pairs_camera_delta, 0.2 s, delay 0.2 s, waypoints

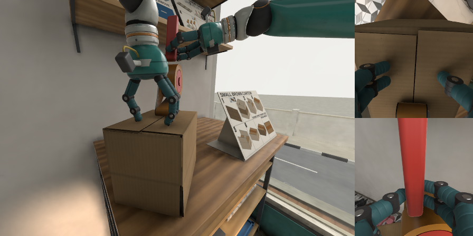R -15 -211 382, -93 17 32, 31 -7 95, 15, tips 0 -16 144, 12 16 146, -12 16 146. L -58 -4 293, 5 93 37, -96 -5 26, 65, tips 0 41 145, 12 -40 146, -12 -40 147. Base. Head -12 14. Camera 284, 0 -97 -24

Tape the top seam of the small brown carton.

R: position x=+0 y=+2 z=+1 rotation rx=+0.2 ry=+0.0 rz=+0.0 grip=-14 thumb thumb_x=+0 thumb_y=+26 thumb_z=-13 index index_x=+0 index_y=-22 index_z=-10 middle middle_x=+0 middle_y=-22 middle_z=-10 | L: position x=-1 y=+4 z=+1 rotation rx=+0.2 ry=+0.5 rz=+0.4 grip=+1 thumb thumb_x=+0 thumb_y=+0 thumb_z=+0 index index_x=+0 index_y=+0 index_z=+1 middle middle_x=+0 middle_y=+0 middle_z=+0 | base forward=+0 left=+0 turn_left=+0.0
